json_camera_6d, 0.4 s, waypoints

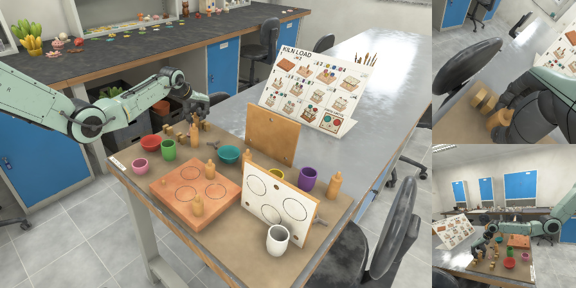R -86 -104 1135, 0 80 60, 65 -46 61, 25, tips 19 32 149, 31 75 150, 8 76 150, -13 49 77. Base. Camera 645, 0 -80 -60
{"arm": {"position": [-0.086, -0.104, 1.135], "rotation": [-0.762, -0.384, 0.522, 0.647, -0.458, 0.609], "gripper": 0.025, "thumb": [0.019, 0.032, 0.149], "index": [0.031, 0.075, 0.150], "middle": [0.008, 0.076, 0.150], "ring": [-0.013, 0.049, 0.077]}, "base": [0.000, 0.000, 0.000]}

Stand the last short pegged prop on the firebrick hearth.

{"arm": {"position": [-0.087, -0.141, 1.104], "rotation": [-0.765, -0.384, 0.518, 0.644, -0.455, 0.614], "gripper": 0.010, "thumb": [0.020, 0.040, 0.147], "index": [0.030, 0.071, 0.149], "middle": [0.008, 0.072, 0.148], "ring": [-0.013, 0.049, 0.072]}, "base": [0.000, 0.000, 0.000]}
